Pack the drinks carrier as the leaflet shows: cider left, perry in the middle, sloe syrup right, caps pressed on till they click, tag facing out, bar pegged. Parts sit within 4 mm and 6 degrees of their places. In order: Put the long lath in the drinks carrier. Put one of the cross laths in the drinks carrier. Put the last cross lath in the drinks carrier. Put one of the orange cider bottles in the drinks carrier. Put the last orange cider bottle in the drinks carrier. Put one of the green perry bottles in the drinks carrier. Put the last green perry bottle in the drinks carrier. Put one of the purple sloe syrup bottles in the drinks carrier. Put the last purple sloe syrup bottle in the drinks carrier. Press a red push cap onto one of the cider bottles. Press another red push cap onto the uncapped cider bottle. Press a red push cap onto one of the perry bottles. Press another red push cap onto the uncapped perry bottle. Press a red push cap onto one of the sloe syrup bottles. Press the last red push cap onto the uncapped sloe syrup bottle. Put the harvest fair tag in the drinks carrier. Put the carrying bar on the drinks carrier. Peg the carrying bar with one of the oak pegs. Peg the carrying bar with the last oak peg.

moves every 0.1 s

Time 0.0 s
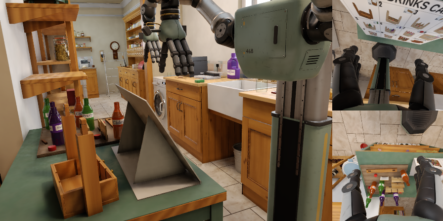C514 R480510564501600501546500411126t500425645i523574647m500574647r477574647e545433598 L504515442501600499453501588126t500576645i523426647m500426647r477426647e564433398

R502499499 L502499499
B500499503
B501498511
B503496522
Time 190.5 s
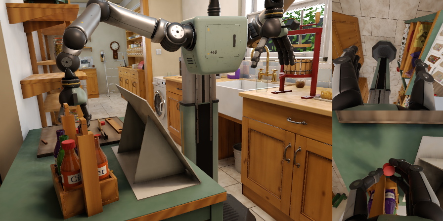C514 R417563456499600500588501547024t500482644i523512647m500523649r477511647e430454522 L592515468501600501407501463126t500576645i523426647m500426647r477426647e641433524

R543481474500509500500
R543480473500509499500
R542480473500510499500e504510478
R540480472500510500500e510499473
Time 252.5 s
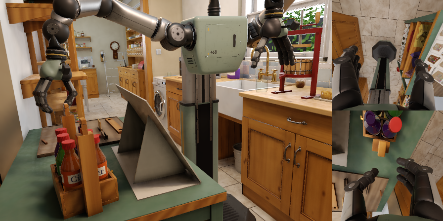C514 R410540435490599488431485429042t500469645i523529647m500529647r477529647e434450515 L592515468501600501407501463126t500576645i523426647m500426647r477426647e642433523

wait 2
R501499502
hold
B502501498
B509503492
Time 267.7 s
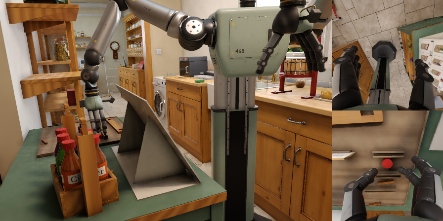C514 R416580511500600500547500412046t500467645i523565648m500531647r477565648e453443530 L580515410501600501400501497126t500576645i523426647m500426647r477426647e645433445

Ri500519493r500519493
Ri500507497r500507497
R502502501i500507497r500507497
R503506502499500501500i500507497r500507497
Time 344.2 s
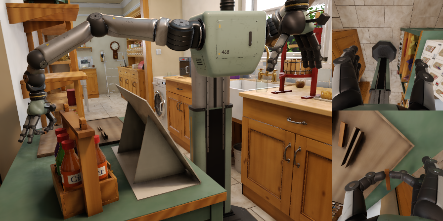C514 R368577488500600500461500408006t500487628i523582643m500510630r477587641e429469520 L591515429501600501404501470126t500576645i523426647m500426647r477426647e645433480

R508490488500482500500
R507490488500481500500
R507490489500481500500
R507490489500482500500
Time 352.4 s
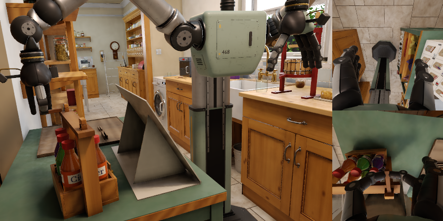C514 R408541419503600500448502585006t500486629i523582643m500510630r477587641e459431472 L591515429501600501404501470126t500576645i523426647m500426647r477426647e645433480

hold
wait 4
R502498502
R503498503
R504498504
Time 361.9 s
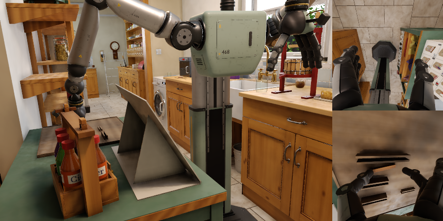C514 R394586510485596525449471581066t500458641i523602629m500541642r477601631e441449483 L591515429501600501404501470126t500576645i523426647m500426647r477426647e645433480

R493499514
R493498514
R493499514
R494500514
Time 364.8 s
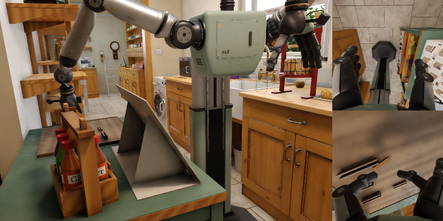C514 R384577525498598520491480597038t500470629i523602629m500526631r477601631e438449491 L591515429501600501404501470126t500576645i523426647m500426647r477426647e645433480

R498499504494529500500t500503500m500494500
R498499504494530501500t500503501m500495500
R498500504494530502500t500504501m500497500e496500526
R498501504494530502500t500505501e497500528
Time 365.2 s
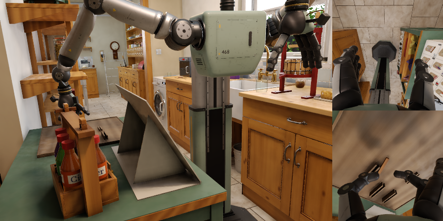C514 R383577526503599511535489593029t500473629i523602629m500520631r477601631e435450501 L591515429501600501404501470126t500576645i523426647m500426647r477426647e645433480

R499501504495529502500t500502500
R499502503495527503500t500503499i500498502m500496498r500499500
R499502503496526504500t500501500i500501500m500499500r500501498
R500504503496525503500t500504500
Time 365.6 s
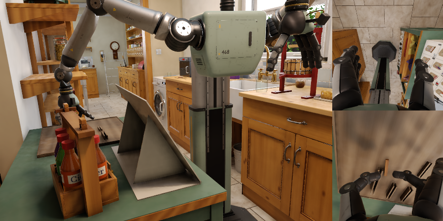C514 R382579527502600502570497571024t500476629i523603629m500518630r477598633e434449511 L591515429501600501404501470126t500576645i523426647m500426647r477426647e645433480

R500509502497518502500t500501500i500499500m500498500r500503497
R500513502499511502500t500501500i500500499m500501500r500504496
R500508501t500502500i500502498r500502498
Ri500502498
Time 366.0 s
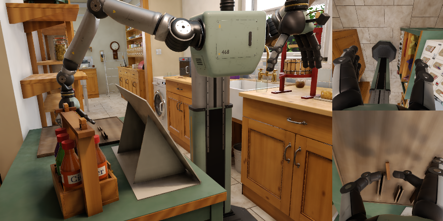C514 R382583527500600500580500561023t500478629i523599632m500519630r477597634e433451515 L591515429501600501404501470126t500576645i523426647m500426647r477426647e645433480

hold
R501499501i500503498r500503498
Ri500503498
Ri500504496r500504497
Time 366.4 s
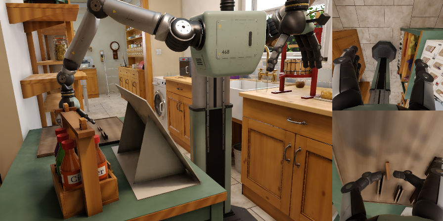C514 R382583527500600500579500561022t500479629i523601631m500519630r477599633e433451515 L591515429501600501404501470126t500576645i523426647m500426647r477426647e645433480

Rr500505496
Ri500503497
hold
hold
R501503501
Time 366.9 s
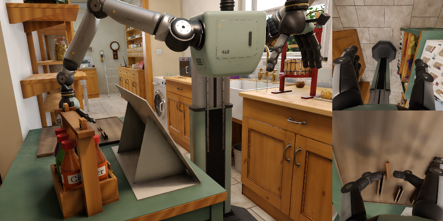C514 R382583527500600500579500561022t500479629i523600631m500519630r477602629e433451514 L591515429501600501404501470126t500576645i523426647m500426647r477426647e645433480

R501507500
R501511500499500500500
R500513501
R501515500
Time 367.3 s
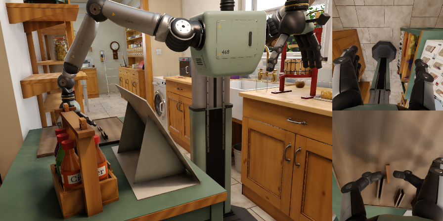C514 R382588527500600499579500561022t500479629i523600631m500519630r477603629e432455515 L591515429501600501404501470126t500576645i523426647m500426647r477426647e645433480

R501514501
R501510501
R501507501
R500504501
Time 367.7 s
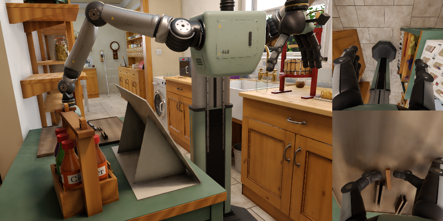C514 R382593527500600500579500561022t500479629i523601631m500519630r477603629e431460514 L591515429501600501404501470126t500576645i523426647m500426647r477426647e645433480

R501502502i500502498
R501502502i500502498
Rm500500501
R501502501t500500501
Ri500503497
Rt500501501i500502498m500499501
R501501501t500504501m500496501
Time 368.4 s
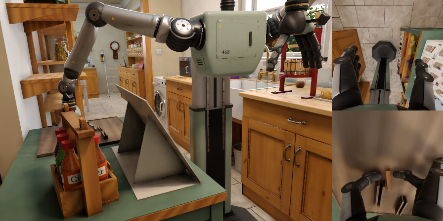C514 R382593527500600500579500561021t500480628i523601631m500519630r477603629e430460514 L591515429501600501404501470126t500576645i523426647m500426647r477426647e645433480

hold
R501501501t500504500m500495500
Rt500504500m500495500
Rm500495500
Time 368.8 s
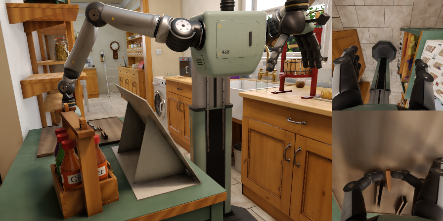C514 R382593527500600500579500561012t500484629i523601631m500514630r477603629e431460514 L591515429501600501404501470126t500576645i523426647m500426647r477426647e645433480

Rt500503500
Rt500503500
Rt500499500
Rt500501499i500499500m500496498r500497502
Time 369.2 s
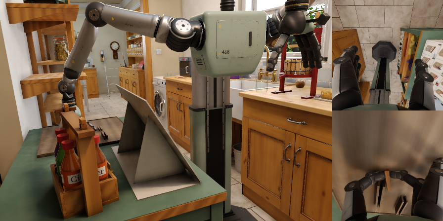C514 R382593527500600500579500561008t500486629i523601631m500511630r477603629e431460514 L591515429501600501404501470126t500576645i523426647m500426647r477426647e645433480

Ri500496503r500494505
Rt500502499i500494505m500495498r500494505
Ri500493505r500494505
Rt500503499i500493505r500494505
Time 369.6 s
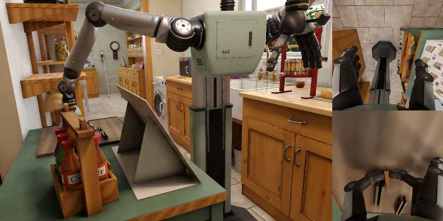C514 R383593527501600501580499561006t500485628i523598633m500510630r477598633e430460514 L591515429501600501404501470126t500576645i523426647m500426647r477426647e645433480

Rr500494505
Ri500494504r500494505
R499500499r500494505
R499498499
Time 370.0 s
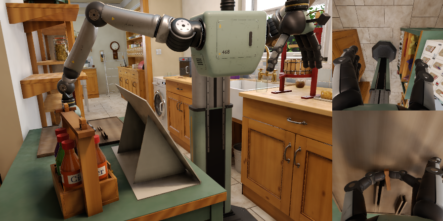C514 R382592527501600501580498560006t500486628i523594636m500510630r477595635e431460514 L591515429501600501404501470126t500576645i523426647m500426647r477426647e645433480

R500496499
R501495500
R501493500
R501490500
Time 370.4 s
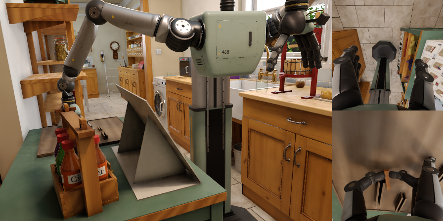C514 R382590526500600500579500561006t500486628i523588641m500510630r477592638e431458514 L591515429501600501404501470126t500576645i523426647m500426647r477426647e645433480

R501489501
R501490502
R500491502
R500492501
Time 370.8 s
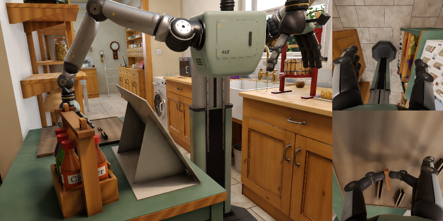C514 R382586527500600500579500561006t500486628i523587641m500510630r477592638e432454515 L591515429501600501404501470126t500576645i523426647m500426647r477426647e645433480

hold
hold
R501499501
hold
R502498500
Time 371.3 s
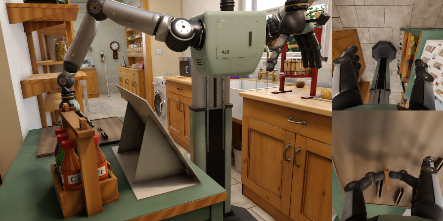C514 R382585527500600500579500561006t500486628i523587641m500510630r477592638e433453515 L591515429501600501404501470126t500576645i523426647m500426647r477426647e645433480

R505491490500502500500
R508482479500506500500
R511473469500509500500
R514469462500511500500
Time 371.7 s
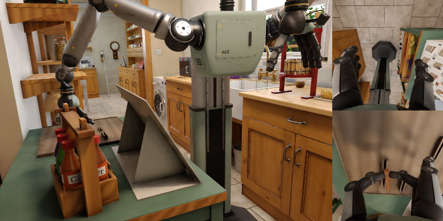C514 R386577516500600500585501553006t500486628i523587641m500510630r477592638e436446512 L591515429501600501404501470126t500576645i523426647m500426647r477426647e645433480

R515467459500512499500
R515467459500513499500
R514466458499514499500
R514467459499514499500
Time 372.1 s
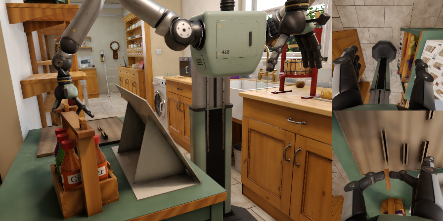C514 R393563497500600499594500534006t500486628i523587641m500510630r477592638e444433509 L591515429501600501404501470126t500576645i523426647m500426647r477426647e645433480

R515467459500514499500
R515467459500515500500
R515466458499516500500
R515466459499516499500
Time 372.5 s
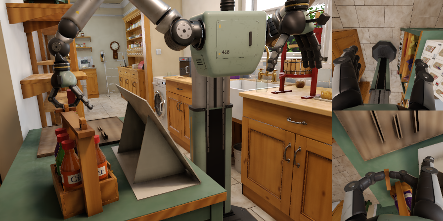C514 R400549479500600499599500512006t500486628i523587641m500510630r477592638e452424508 L591515429501600501404501470126t500576645i523426647m500426647r477426647e645433480

R514467460500516499500
R515467459500516499500
R517469458499516500500
R519472457499517500500e503497497
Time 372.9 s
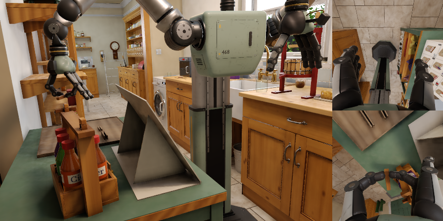C514 R407535460500600499599500487006t500486628i523587641m500510630r477592638e458418506 L591515429501600501404501470126t500576645i523426647m500426647r477426647e645433480

R522476456500517499500e494505502
R525480457500516499500e486512502
R528485457499516500500e481518499
R531490457499516500500e478522492
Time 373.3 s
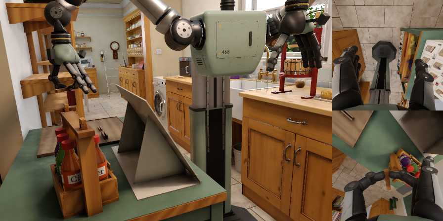C514 R419528441500600498593500463006t500486628i523587641m500510630r477592638e453422507 L591515429501600501404501470126t500576645i523426647m500426647r477426647e645433480

R534494457500517499500e481522483
R535496458500516500500
R536498459500516500500
R536499459499515500500
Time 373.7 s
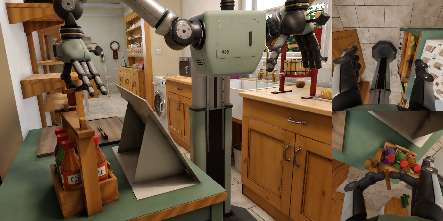C514 R435527422499600498581500441006t500486628i523587641m500510630r477592638e448429497 L591515429501600501404501470126t500576645i523426647m500426647r477426647e645433480

R536499459499515499500
R536499459500515499500
R535499460500514500500
R535499460499513500500
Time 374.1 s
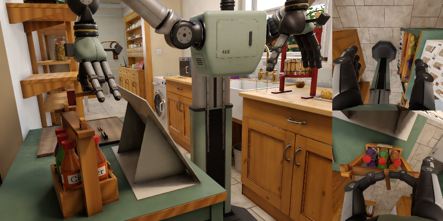C514 R451527404498600499566500425006t500486628i523587641m500510630r477592638e452432481 L591515429501600501404501470126t500576645i523426647m500426647r477426647e645433480

R535499460499513500500
R533502463499511500500
R526512471499509500500
R517521481499508499500
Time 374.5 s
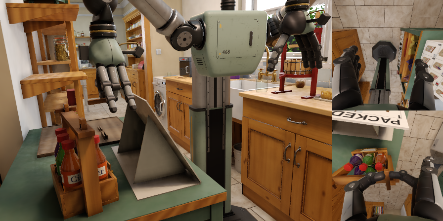C514 R464531389498600499553500415006t500486628i523587641m500510630r477592638e461434466 L592515429501600501404501470126t500576645i523426647m500426647r477426647e645433480

R509526491499506499500
R503524498
R500514501
R501503502499500500500
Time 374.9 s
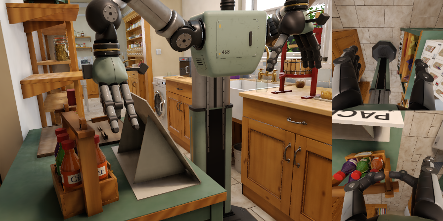C514 R465540387498600498549499413006t500486628i523587641m500510630r477592638e460440461 L591515429501600501404501471126t500576645i523426647m500426647r477426647e645433480

hold
hold
hold
hold
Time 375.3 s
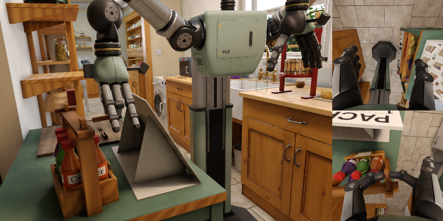C514 R465539388498600498549499413006t500486628i523587641m500510630r477592638e460440461 L591515429501600501404501470126t500576645i523426647m500426647r477426647e645433480

hold
R498501501
R496504500500499500500
R495505499
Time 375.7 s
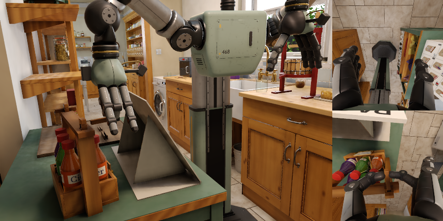C514 R464541387498600498550499414006t500486628i523587641m500510630r477592638e460440461 L591515429501600501404501470126t500576645i523426647m500426647r477426647e645433480

R495504499500499500500
hold
hold
hold
hold
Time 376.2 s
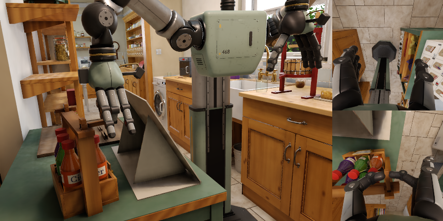C514 R463542387499600498551499414006t500486628i523587641m500510630r477592638e460441460 L591515429501600501404501470126t500576645i523426647m500426647r477426647e645433480

R500499501
R500499501
hold
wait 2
R499498501
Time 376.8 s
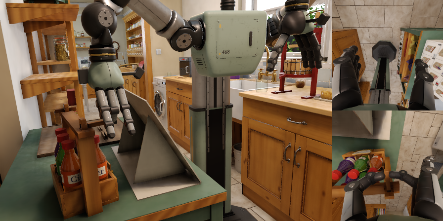C514 R463542386499600498551499414006t500486628i523587641m500510630r477592638e460441460 L591515429501600501404501470126t500576645i523426647m500426647r477426647e645433480

R497498499500500501500
R496498498
R496498498
R497499500
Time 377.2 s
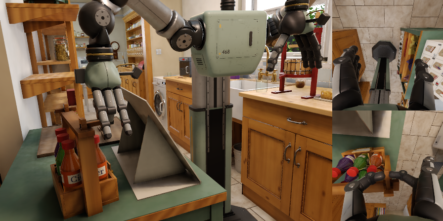C514 R461542385498600498551500414006t500486628i523587641m500510630r477592638e461441459 L591515429501600501404501470126t500576645i523426647m500426647r477426647e645433480

R499499501499500500500
hold
hold
R501498502
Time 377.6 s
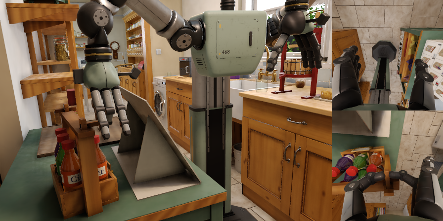C514 R460542385498600498551499414006t500486628i523587641m500510630r477592638e460441459 L591515429501600501404501470126t500576645i523426647m500426647r477426647e645433480

hold
hold
hold
R497499500
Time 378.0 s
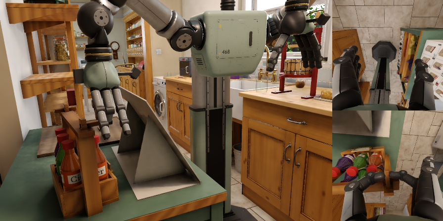C514 R460542385498600498551499414006t500486628i523587641m500510630r477592638e460441459 L591515429501600501404501470126t500576645i523426647m500426647r477426647e645433480

R493499497
R491499496
R491499496501500500500
R491499497
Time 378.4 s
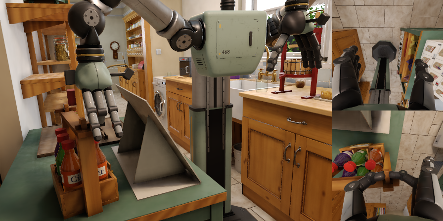C514 R456542382498600498551500414006t500486628i523587641m500510630r477592638e462442457 L591515429501600501404501470126t500576645i523426647m500426647r477426647e645433480

R492499497
R496499499
hold
hold
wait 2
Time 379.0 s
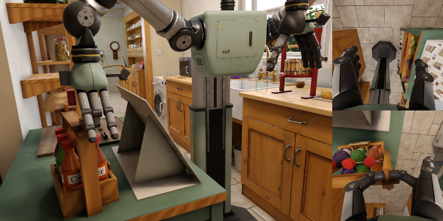C514 R454542381498600499551500414006t500486628i523587641m500510630r477592638e463443456 L591515429501600501404501470126t500576645i523426647m500426647r477426647e645433480

hold
R499499501
R499498500499501500500
hold
hold
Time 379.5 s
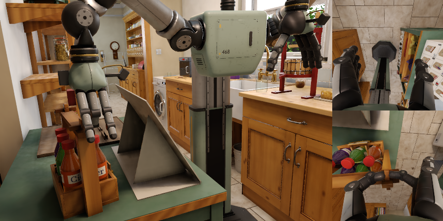C514 R454542381498600498550499414006t500486628i523587641m500510630r477592638e462443456 L591515429501600501404501470126t500576645i523426647m500426647r477426647e645433480

hold
hold
hold
hold
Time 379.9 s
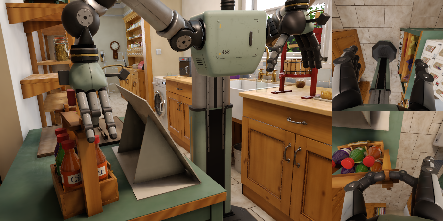C514 R454542381498600498550499414006t500486628i523587641m500510630r477592638e462443456 L591515429501600501404501470126t500576645i523426647m500426647r477426647e645433480

R500499502t500501499i500502499m500497499
Rt500501500i500501500m500499500
Rt500499500m500501500
Rt500499500
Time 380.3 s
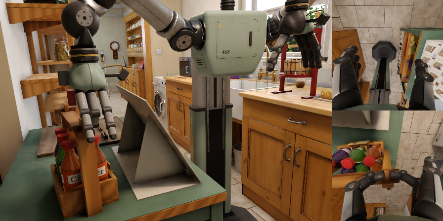C514 R454542381498600498550499414007t500485629i523587641m500511631r477592638e462443456 L591515429501600501404501470126t500576645i523426647m500426647r477426647e645433480

Rt500498500i500499500m500501500
Rt500498500i500500501m500502500r500501499
Rt500494500m500506500
Rt500495500i500509494m500506500r500506495
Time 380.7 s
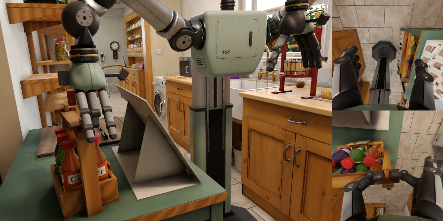C514 R454542381498600498550499414012t500483629i523587641m500513631r477592638e462443456 L591515429501600501404501470126t500576645i523426647m500426647r477426647e645433480

Rt500497500r500508494
Ri500512491r500508493
Rr500506495
Ri500507494
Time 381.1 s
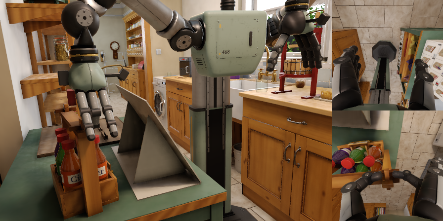C514 R454542381498600498550499414020t500480629i523598633m500517631r477599632e462443456 L591515429501600501404501470126t500576645i523426647m500426647r477426647e645433480

Rr500504496
hold
hold
R501488501i500502498r500504496
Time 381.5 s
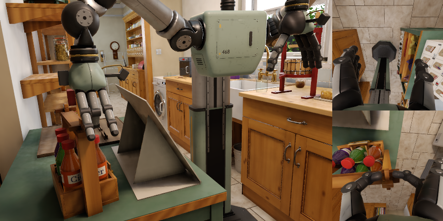C514 R454541381498600498550499413020t500480629i523601631m500518631r477599632e462443456 L591515429501600501404501470126t500576645i523426647m500426647r477426647e645433480

R502476500r500504496
R506469496i500502498
R510468492i500503497
R513468486
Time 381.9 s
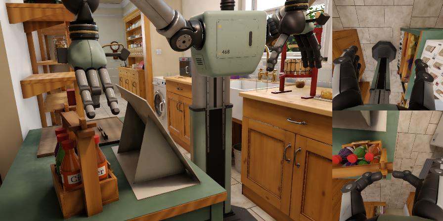C514 R456529378498600497550499413020t500480629i523600631m500518631r477599632e467438456 L591515429501600501404501470126t500576645i523426647m500426647r477426647e645433480

R516470483
R514476485
R510483490
R505490496
